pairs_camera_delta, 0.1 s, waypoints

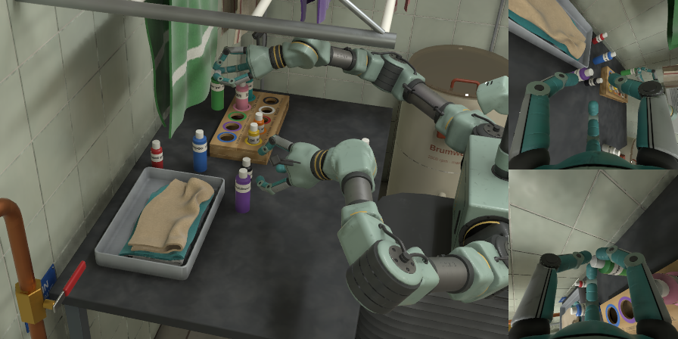R -96 -259 1875, -95 18 25, 29 82 50, 13, tips 0 -11 142, 14 5 144, -16 6 144. L 32 -6 1507, -65 2 76, -31 -92 -25, 52, tips 0 34 147, 29 -17 146, -30 -17 146. Base. Camera 1027, 3 -82 -57

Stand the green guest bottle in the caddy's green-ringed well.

R: position x=+0 y=+0 z=+1 rotation rx=+0.0 ry=-0.2 rz=-0.1 grip=-13 thumb thumb_x=+0 thumb_y=+0 thumb_z=+0 index index_x=-9 index_y=-2 index_z=-4 middle middle_x=+9 middle_y=-2 middle_z=-4 | L: position x=+0 y=+0 z=+1 rotation rx=+0.0 ry=-0.2 rz=+0.1 grip=+1 thumb thumb_x=+0 thumb_y=-1 thumb_z=+0 index index_x=+0 index_y=+1 index_z=+0 middle middle_x=+0 middle_y=+0 middle_z=+0 | base forward=-2 left=+7 turn_left=+0.0
